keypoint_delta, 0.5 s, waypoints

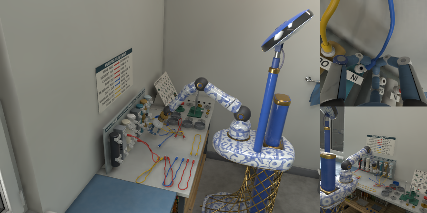R -50 1092 1838, -52 84 15, -13 10 -99, 8, tips 0 -14 131, 8 9 131, -4 9 131. Base. Camera 1158, 1 43 90, 100 -2 0

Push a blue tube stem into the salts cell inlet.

R484497508518513489518510498t500518488i481485481m516484481 B500500500
